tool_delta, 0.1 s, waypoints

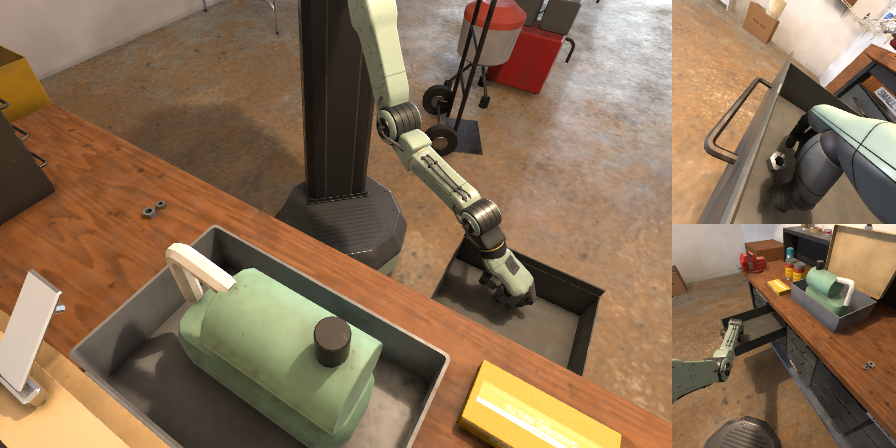R 459 899 551, 1 100 0, 75 -1 -67, 25, tips 22 26 128, 22 87 131, 8 53 90, -13 48 80. Camera 920, 2 75 66, 100 -3 0

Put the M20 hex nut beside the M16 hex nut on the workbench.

R501498508500500500501t500500500i500500500m500500500r500500500
